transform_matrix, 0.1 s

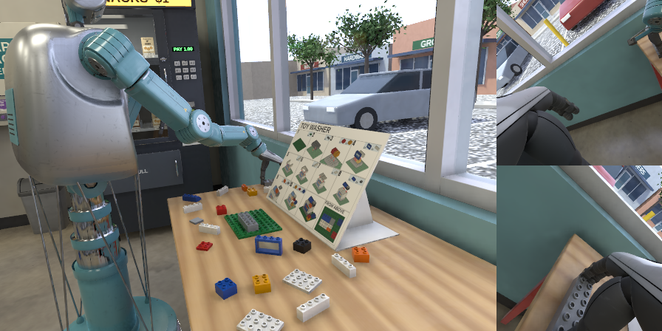R 638 -241 20, 0 0 -100, 83 -55 0, 91, tips 15 -4 124, 21 102 125, 4 102 125. L 396 104 243, 0 0 -100, -100 0 0, 96, tips 15 12 123, 21 -106 124, 4 -106 125. Base. Camera -250 -1079 385, 65 72 -24, 73 -68 -7
right matrix: 0.554 0.833 0.004 0.638 0.833 -0.554 -0.001 -0.241 0.001 0.004 -1.000 0.020; gripper: 0.091; thumb: 0.015 -0.004 0.124; index: 0.021 0.102 0.125; middle: 0.004 0.102 0.125
left matrix: 0.000 -1.000 0.000 0.396 -1.000 0.000 0.000 0.104 0.000 0.000 -1.000 0.243; gripper: 0.096; thumb: 0.015 0.012 0.123; index: 0.021 -0.106 0.124; middle: 0.004 -0.106 0.125
base: 0.000 0.000 0.000

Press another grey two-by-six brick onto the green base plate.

right matrix: 0.543 0.840 0.005 0.637 0.840 -0.543 -0.001 -0.242 0.002 0.005 -1.000 0.041; gripper: 0.075; thumb: 0.016 0.025 0.125; index: 0.020 0.082 0.128; middle: 0.004 0.091 0.125
